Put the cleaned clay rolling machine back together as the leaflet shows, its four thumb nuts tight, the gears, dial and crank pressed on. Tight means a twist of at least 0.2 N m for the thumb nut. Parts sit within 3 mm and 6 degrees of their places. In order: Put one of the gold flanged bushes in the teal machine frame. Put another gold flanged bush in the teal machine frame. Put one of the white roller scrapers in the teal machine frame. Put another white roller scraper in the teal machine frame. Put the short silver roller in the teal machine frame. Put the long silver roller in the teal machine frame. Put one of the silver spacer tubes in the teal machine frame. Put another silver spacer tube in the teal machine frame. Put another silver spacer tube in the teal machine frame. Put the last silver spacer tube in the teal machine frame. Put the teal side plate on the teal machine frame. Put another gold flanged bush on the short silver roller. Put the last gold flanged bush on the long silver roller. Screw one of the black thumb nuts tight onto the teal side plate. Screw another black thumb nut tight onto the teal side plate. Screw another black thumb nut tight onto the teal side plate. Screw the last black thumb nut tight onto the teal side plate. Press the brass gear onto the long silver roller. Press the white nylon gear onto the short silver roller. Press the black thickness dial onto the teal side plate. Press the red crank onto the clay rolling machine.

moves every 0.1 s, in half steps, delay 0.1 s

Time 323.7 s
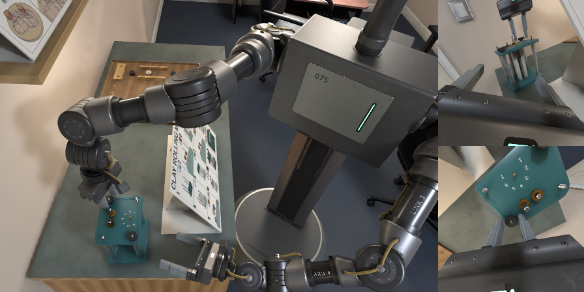C550 R435689353500600500475500403032e493600363 L479699324405500530526550583110e603670305

R500500500500390500500e500498500
R500498500502390501500e500498500
R499502502502390501500
R500500500500406500500e500504500
R500500500500434500500
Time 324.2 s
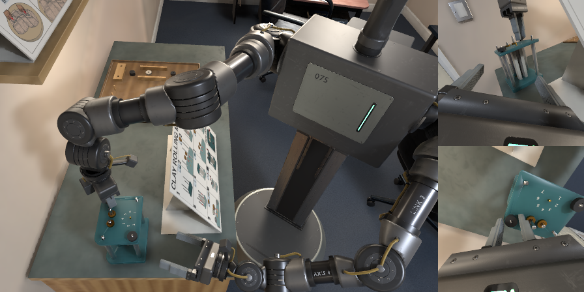C550 R435689353500600500566500425032e493601363 L479699324405500531526550583110e603670305

R500498500500462500500
R502498501500484500500
hold
R500500500
R500500500500500500468
hold
